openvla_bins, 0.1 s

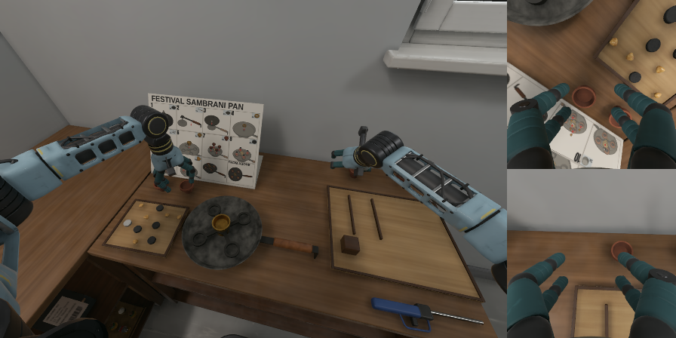R 318 -21 684, 10 11 99, 99 13 -11, 68, tips 19 -42 131, 19 42 131, -19 42 131, -19 -42 131. L -244 37 649, 5 70 71, -89 36 -29, 57, tips 19 37 131, 19 -36 131, -19 -37 131, -19 36 131. Base. Head 12 45. Camera 581, 0 -71 -71

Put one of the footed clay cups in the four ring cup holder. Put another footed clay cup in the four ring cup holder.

139 125 135 135 130 128 155 128 128 128 128 128 128 128 128 128 128 128 128 129 127 132 128 125 128 131 128 128 128 128 128 128 128 128 128 128 128 128 128 128 128 128 128
